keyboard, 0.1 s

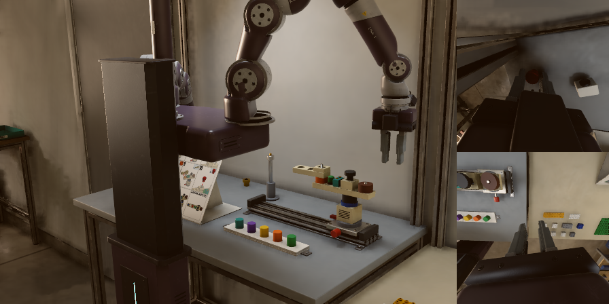R 394 340 1245, 0 100 0, 85 0 -53, 25. L -194 598 2156, -10 98 20, 44 22 -87, 32. Base. Camera 623, -1 24 97, 100 3 0

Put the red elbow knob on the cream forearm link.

L> x30
